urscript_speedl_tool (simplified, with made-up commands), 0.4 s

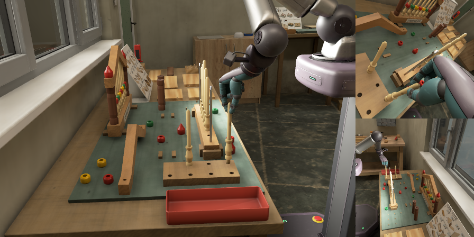R 140 295 856, -3 100 4, -52 -5 85, 0, tips 15 36 124, 16 57 126, 7 44 64, -10 41 57, -22 41 52. Base. Camera 510, -1 35 94, 100 3 0

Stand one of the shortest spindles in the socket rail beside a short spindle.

speedl(in_tool([0.003, 0.005, -0.058, 0.00, 0.00, 0.00]), a=5)
rq_move(255)
set_thumb([0.000, 0.000, 0.000])
set_index([0.000, 0.000, 0.000])
set_middle([0.000, 0.003, -0.001])
set_ring([-0.001, 0.002, -0.002])
set_little([-0.001, 0.003, -0.003])
set_base([0.000, 0.000, 0.000])
